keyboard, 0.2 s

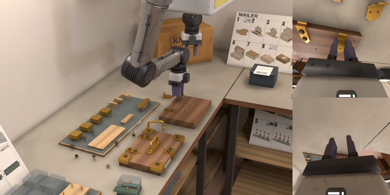R 214 701 1992, 0 100 0, 100 0 4, 30. L 133 781 1699, 0 100 0, 42 0 91, 21. Base. Camera 1648, 0 43 90, 100 1 0

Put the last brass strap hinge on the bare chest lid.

L> f2 x10
